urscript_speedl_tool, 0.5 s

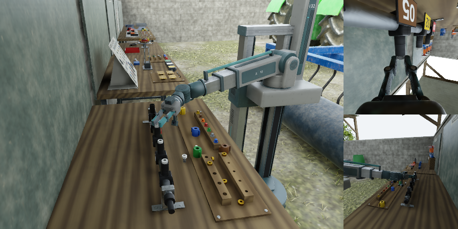R -59 426 862, -47 21 -86, 88 0 -48, 18. Camera 568, 0 41 91, 100 1 0

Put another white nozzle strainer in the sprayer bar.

speedl(in_tool([0.002, 0.000, 0.001, 0.00, 0.00, 0.00]), a=5)
rq_move(172)
